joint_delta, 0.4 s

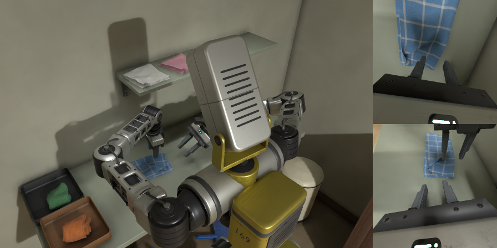R joints 76 66 -97 111 119 -31 105, 434 -142 58, 23 76 -61, 96 -7 28, 38. L joints 86 3 -92 68 81 -81 -37, 514 -41 57, 14 -4 -99, 96 -23 14, 44. Torso joints 324. Base. Camera -303 468 917, 61 -52 -60, -65 -76 0

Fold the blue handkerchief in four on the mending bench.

R420468573383695428408505 L483426505365520491423499
